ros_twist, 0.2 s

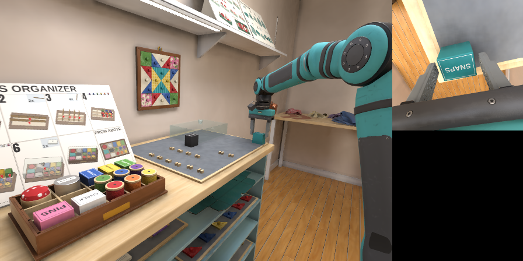R 339 -680 908, 0 0 -100, 92 -38 0, 64. Camera 365 355 1136, 27 -94 -22, -96 -28 4

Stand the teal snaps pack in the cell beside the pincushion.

twist: {linear: {x: -0.004, y: 0.001, z: -0.002}, angular: {x: 0.00, y: 0.00, z: 0.00}}
gripper: {position: 0.045}
